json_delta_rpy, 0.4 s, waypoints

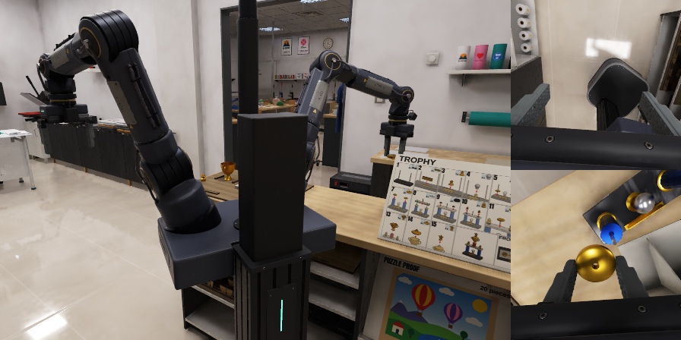R 76 -660 1095, 0 1 -100, -98 -18 0, 47. L 277 439 1184, 0 0 -100, 50 -86 0, 110. Base. Camera -768 320 1361, 88 -40 -27, -42 -91 0

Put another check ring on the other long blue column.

{"right": {"position": {"x": -23.8, "y": -18.5, "z": -15.7}, "rotation": {"roll": -0.2, "pitch": 0.1, "yaw": 0.0}, "grip": 0.34}, "left": {"position": {"x": -0.1, "y": -0.2, "z": 0.1}}, "base": {"forward": 0.1, "left": 0.0, "turn_left": 0.0}}
